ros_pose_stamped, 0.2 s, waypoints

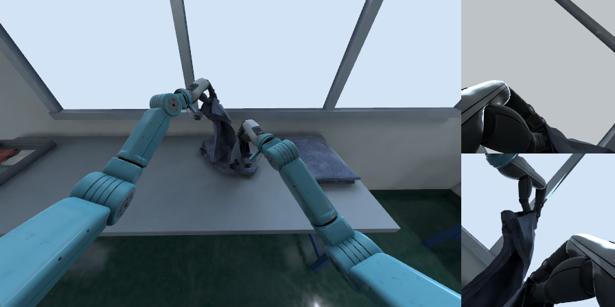R 647 -42 282, 64 32 -70, 67 22 71, 0, tips 14 40 126, 22 50 126, 6 51 127. L 758 71 391, 66 -39 -64, -58 28 -76, 0, tips 17 -40 125, 22 -53 126, 6 -47 126. Base. Head 0 40. Camera 138 0 620, 77 0 -64, 0 -100 0
right_pose: {position: {x: 0.6470, y: -0.0418, z: 0.2823}, orientation: {x: 0.524, y: 0.759, z: 0.337, w: 0.187}}
right_gripper: {position: 0.0000}
right_thumb: {thumb_x: 0.0138, thumb_y: 0.0400, thumb_z: 0.1261}
right_index: {index_x: 0.0219, index_y: 0.0504, index_z: 0.1257}
right_middle: {middle_x: 0.0058, middle_y: 0.0507, middle_z: 0.1266}
left_pose: {position: {x: 0.7581, y: 0.0713, z: 0.3911}, orientation: {x: -0.469, y: 0.776, z: -0.373, w: 0.197}}
left_gripper: {position: 0.0000}
left_thumb: {thumb_x: 0.0169, thumb_y: -0.0397, thumb_z: 0.1251}
left_index: {index_x: 0.0216, index_y: -0.0528, index_z: 0.1264}
left_middle: {middle_x: 0.0056, middle_y: -0.0469, middle_z: 0.1255}
base: {forward: 0.0000, left: 0.0000, turn_left: 0.000}
head: {pan: 0.000, tilt: 0.699}

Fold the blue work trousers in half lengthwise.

right_pose: {position: {x: 0.6469, y: -0.0418, z: 0.2619}, orientation: {x: 0.524, y: 0.759, z: 0.338, w: 0.188}}
right_thumb: {thumb_x: 0.0184, thumb_y: 0.0767, thumb_z: 0.1102}
right_index: {index_x: 0.0183, index_y: 0.0281, index_z: 0.1148}
right_middle: {middle_x: 0.0052, middle_y: 0.0384, middle_z: 0.1195}
left_pose: {position: {x: 0.7579, y: 0.0711, z: 0.3704}, orientation: {x: -0.469, y: 0.775, z: -0.374, w: 0.197}}
left_thumb: {thumb_x: 0.0190, thumb_y: -0.0714, thumb_z: 0.1098}
left_index: {index_x: 0.0183, index_y: -0.0304, index_z: 0.1152}
left_middle: {middle_x: 0.0048, middle_y: -0.0370, middle_z: 0.1194}
base: {forward: 0.0001, left: 0.0000, turn_left: 0.000}
